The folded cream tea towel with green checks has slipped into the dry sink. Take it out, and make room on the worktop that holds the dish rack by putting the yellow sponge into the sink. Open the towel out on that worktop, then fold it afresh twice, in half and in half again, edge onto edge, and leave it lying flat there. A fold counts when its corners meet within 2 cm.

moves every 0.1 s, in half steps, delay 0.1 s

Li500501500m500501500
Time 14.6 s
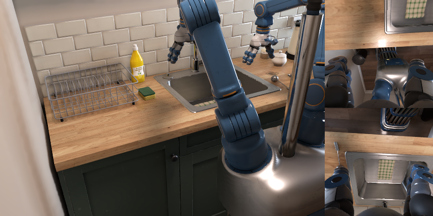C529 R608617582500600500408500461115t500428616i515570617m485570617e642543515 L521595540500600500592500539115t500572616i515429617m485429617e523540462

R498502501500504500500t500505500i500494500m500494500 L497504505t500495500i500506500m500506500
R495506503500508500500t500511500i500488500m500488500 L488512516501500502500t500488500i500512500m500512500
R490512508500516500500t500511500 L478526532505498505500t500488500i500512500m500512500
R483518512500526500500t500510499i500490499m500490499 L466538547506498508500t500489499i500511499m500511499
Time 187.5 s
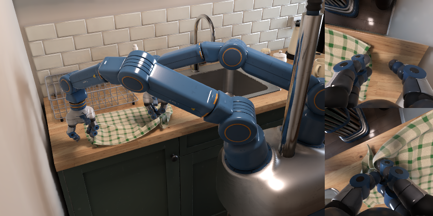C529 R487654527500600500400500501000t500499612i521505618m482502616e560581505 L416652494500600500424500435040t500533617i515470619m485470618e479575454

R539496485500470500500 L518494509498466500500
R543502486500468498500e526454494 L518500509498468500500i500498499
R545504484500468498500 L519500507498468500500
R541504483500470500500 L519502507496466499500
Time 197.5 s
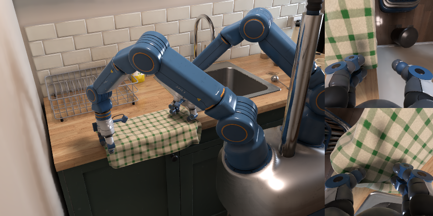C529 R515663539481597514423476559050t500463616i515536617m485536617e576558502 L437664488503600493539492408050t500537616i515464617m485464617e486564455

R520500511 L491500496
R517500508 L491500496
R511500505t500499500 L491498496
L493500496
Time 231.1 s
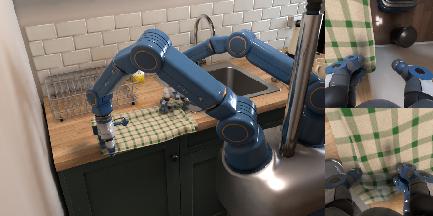C529 R506665558498600499400498494062t500457616i515541618m485542617e569581523 L439664482503600493539493408051t500537616i516464618m485464618e488562452

hold
R500500500
hold
hold
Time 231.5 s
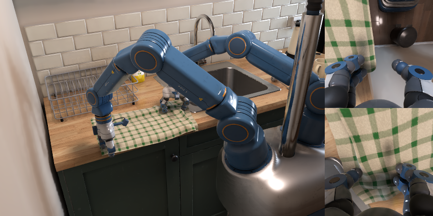C529 R506665558498600500400498494062t500457616i515541618m485542617e569582523 L439664482503600493539493408051t500537616i516464618m485464618e488562452

hold
Rt500501501
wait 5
R502502500t500495500i500505500m500504500 L502492500
R506502501t500490499i500509500m500508500 L503486503
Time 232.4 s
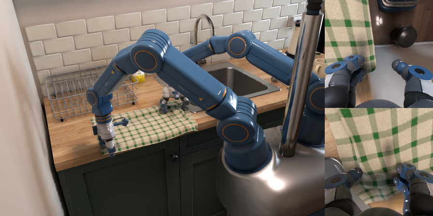C529 R506665558498600500400498494063t500457617i515542618m485542617e569581523 L440664482503600493539493408051t500537616i516464618m485464618e488561452

R508502500t500489499 L503482505
R508502500t500490499 L503482505
R508500500t500493499 L503480505
R508500500t500495499 L505480505
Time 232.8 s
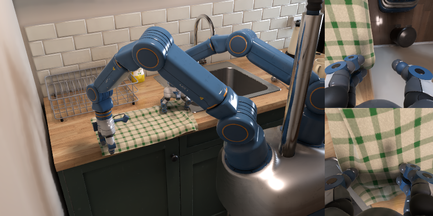C529 R507665558498600500400498494079t500448616i515549618m485549617e570580523 L440660484503600493539493408051t500537616i516464618m485464618e490559451

R510500500 L505482505
R510500502 L503486505
L501492502
L502496500
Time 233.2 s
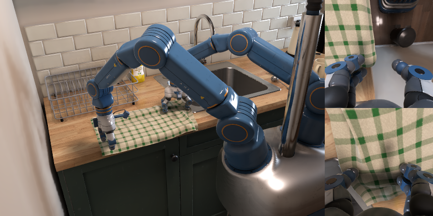C529 R508665558497600500400497494078t500449615i515550618m485550617e571579523 L441657485503600494539493408051t500537616i516464618m485464618e491558451

hold
hold
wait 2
R506494499t500504501i500495500m500495500 L505498514
R508486494t500505501i500491500 L511498531
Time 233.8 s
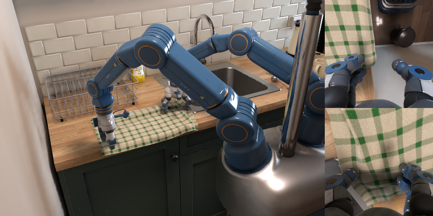C529 R508664558498600500400498494078t500449616i515550618m485549617e571579523 L441657486503600493539493408051t500537616i516464618m485464618e491558452

R508478477500496500500i500496500 L519496556
R508474461500490500500t500505500i500496500m500495500 L525494576498500500500
R510480441500484500500t500505500i500496500m500495500 L530494588
R516490428500480500500t500502500i500498500m500498500 L532496590
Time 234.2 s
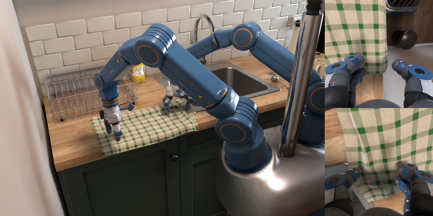C529 R510660551497600500401497489068t500454616i515544618m485545617e573574521 L445656499503600493538492408051t500537616i516464618m485464618e491559457

R517496422500478500500t500509498i500492498m500493499 L531496592e493520544
R516502426500478500500t500502500i500498500m500498500 L531494594500500500500
R513508439500484500500t500507499i500494499m500494499 L531494592498500500500
R510514457500490500500t500498500i500501500m500501500 L533494592
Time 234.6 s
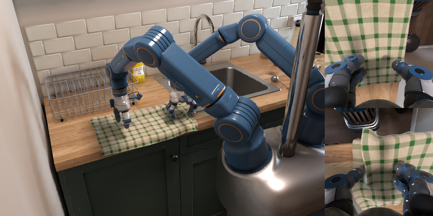C529 R514661534497600499404497472057t500460616i515539617m485540617e576564513 L453655522503600492539491408051t500537616i516464618m485464618e490565470

R508518475t500498500m500501500 L533500591
R505518487 L533504584
R504516493 L533512574
R501510496 L532518563500500500500
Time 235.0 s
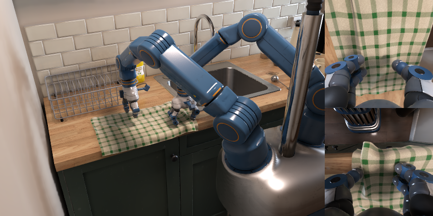C529 R515665530497600499405497470059t500458616i515540617m485540617e576564512 L461656541503600491539490408051t500537616i516464618m485464618e492571483

R500504498 L526516545
L516510529
L507504512
hold
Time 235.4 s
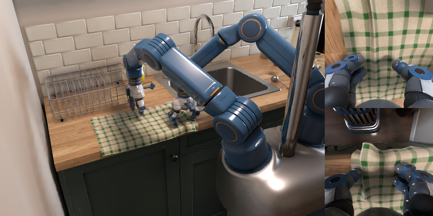C529 R515665530497600499405497470060t500458616i515540617m485541617e575564512 L465658549504600491539490408051t500537616i516464618m485464618e493575489

hold
hold
R502500499t500497500i500503500m500503500
R506500501t500490500i500509500m500509500
R506500501500498500500t500482500i500514500m500514500
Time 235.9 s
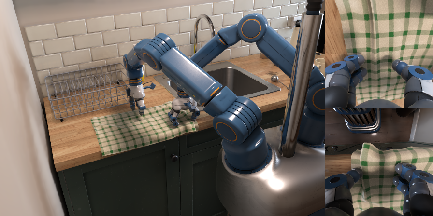C529 R515665530497600499405497470064t500456616i515542617m485543617e576564512 L465658548503600491539490408051t500537616i516464618m485464618e493574489

R506500501t500480499i500514500m500513500
R506500501500500500500t500482498
R508500502t500488498m500505500
R508500502
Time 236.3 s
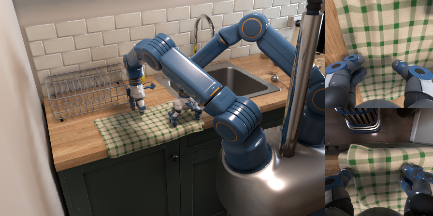C529 R517665530498600499405498469096t500436615i515555617m485554617e576563512 L465658548503600491539490408051t500537616i516464618m485464618e493574488

R506500501t500502501i500501500
R506500501t500507501
R506498501t500508501
R506498501t500503501i500498500m500499500
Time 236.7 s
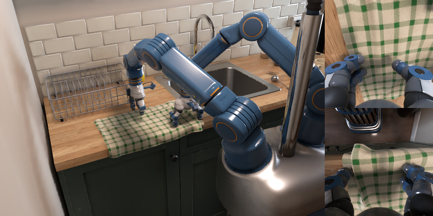C529 R518665531498600499405497469094t500439615i515556617m485555617e577563513 L465658548503600491539490408051t500537616i516464618m485464618e493574488

Rt500505501i500495500m500495500
R502500500t500502500i500501500m500501500
Rt500502500i500501500m500501500
Rt500501500
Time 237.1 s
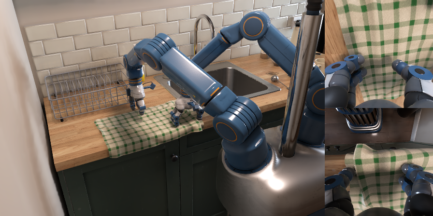C529 R519665531498600499405498469090t500442616i515555617m485555617e577562513 L465658548503600491539490408051t500537616i516464618m485464618e493574488

hold
Ri500501500
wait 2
Rt500501500 L498504500
L495508497502500500500
L491516494504500501500
L490520491504500501500
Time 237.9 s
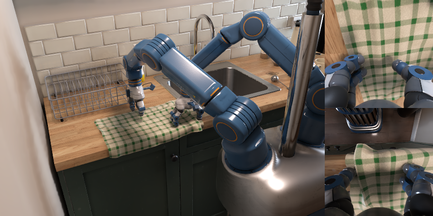C529 R519665531498600499405498469090t500443616i515556617m485555617e577562513 L464660548503600492539491408051t500537616i516464618m485464618e492575488

L488520491504500501500
L489516493
R500500502 L494510501502500500500
R496500507 L494504507
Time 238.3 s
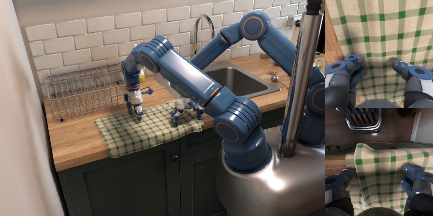C529 R519665531498600499405498469090t500443616i515556617m485555617e577562513 L461664547503600495539494408051t500537616i516464618m485464618e491576487

R493500513 L490500514
R487500518 L489500520
R487500519 L488500522
R487500521t500499500 L486500523
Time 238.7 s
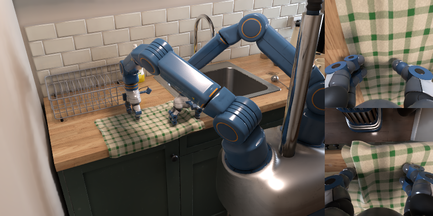C529 R516665534498600499405498470090t500443616i515556617m485555617e577564514 L459664550503600495539494408051t500537616i516464618m485464618e490579489

R487500521 L486498523
R487500519 L488498522
R487500519 L488500522
R487500519 L487500521
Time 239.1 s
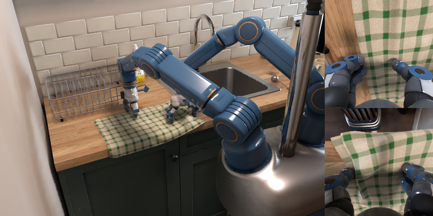C529 R513665539498600499405498470091t500442616i515556617m485555617e575568517 L456664556503600495539494408051t500537616i516464618m485464618e491586495

R488500516 L489500518
R491500512t500501501 L493500513
L496498507
R500500502 Lm500500499
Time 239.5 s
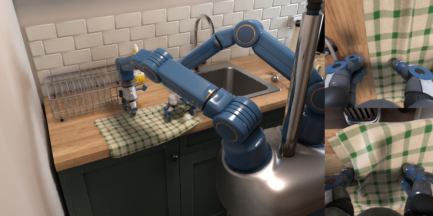C529 R511665542498600499405498469091t500442616i515556617m485555617e574570518 L454664559503600495539494408050t500537616i516465618m485465618e491590497

hold
Rt500501500
Rt500498500i500503500m500503500 Lm500498500
Rt500492500i500508500m500509500 L499494494i499499499
Rt500484498i500513500m500514500 L502486484m500497500
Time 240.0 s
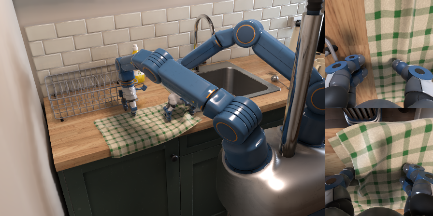C529 R511665542498600499405498469092t500442616i515557617m485556618e574570518 L454664559503600495539494408049t500537616i516465618m485466617e491590498

Rt500485498i500509501m500510501 L501480471
R504502499t500489497m500506500 L495480462m500499500
R506500499t500494497i500504500m500503500 L476486457
Rt500498498 L456492452m500501500
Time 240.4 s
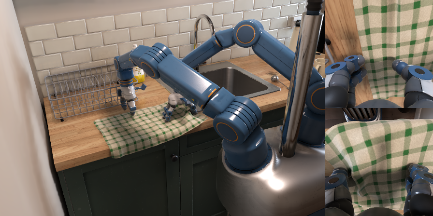C529 R512665542498600499405498469115t500426614i515568618m485568618e574570518 L453660552502600495539494408051t500537616i515464617m485464617e490584493

R504500501t500501501 L446494450500500500500i500500501
R504500499t500503502e499496494 L442494449
R506498499 L444494449
R504498499t500503502 L446496452
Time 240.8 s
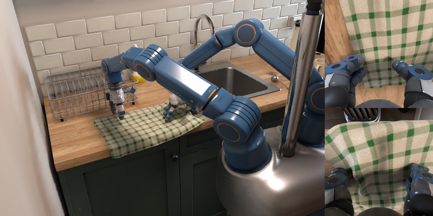C529 R513665542498600499405498469115t500427615i515570618m485570618e574569518 L439659540502600495539494408050t500537616i515464618m485464617e485583485

R504500499 L451496457
R504500499t500502501 L461498466
L478498480
hold
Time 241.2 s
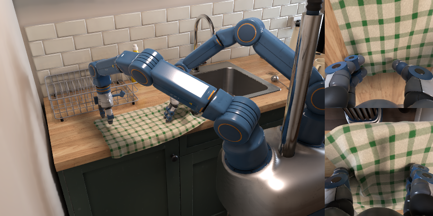C529 R513665542498600499405498469115t500428616i515570618m485570618e575569518 L431659533503600495539494408050t500537616i515464618m485464617e482585482

hold
R500500500
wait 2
R500494500t500506501i500494500m500494500
R500486502t500512500i500488500m500489500
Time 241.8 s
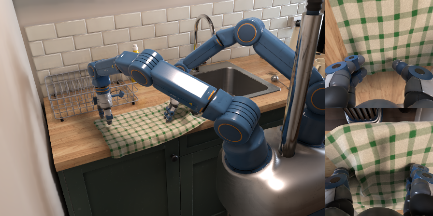C529 R514665542498600499405498469115t500429616i515570618m485570618e575569518 L431659533502600495539494408050t500537616i515464618m485464617e482585482

R499474504500502500500
R499462506500506500500t500510499i500490499m500491499
R498466508500514500500t500510499i500490499m500491499
R500478510498522500500t500511499i500489499m500490499 L500500498
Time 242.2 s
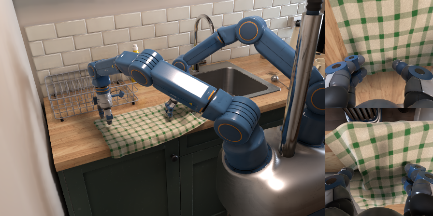C529 R513659544498600499404498473094t500441616i515557618m485558618e576566517 L431659533502600495539494408050t500537616i515464618m485464617e482585482

R499490514498528500500t500511500i500489500m500489500
R498496516499532498500t500512500i500488500m500488500
R499498514499534498500t500512500i500488500m500488500
R501500513500534500500t500511500i500489500m500488500
